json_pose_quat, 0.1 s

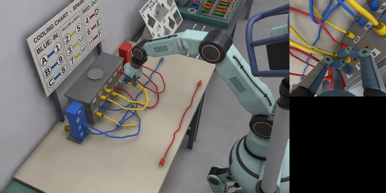R 638 -58 975, 36 0 -93, 93 0 36, 16, tips 0 28 102, 10 3 127, -10 3 127. Base. Camera 89 896 2014, 30 -63 -72, -91 -42 -1
{"arm": {"position": [0.638, -0.058, 0.975], "rotation": [0.128, 0.694, 0.696, 0.131], "gripper": 0.016, "thumb": [0.000, 0.028, 0.102], "index": [0.010, 0.003, 0.127], "middle": [-0.010, 0.003, 0.127]}, "base": [0.000, 0.000, 0.000]}

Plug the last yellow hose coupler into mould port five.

{"arm": {"position": [0.646, -0.053, 0.975], "gripper": 0.014, "index": [-0.008, 0.002, 0.115], "middle": [0.008, 0.002, 0.114]}}
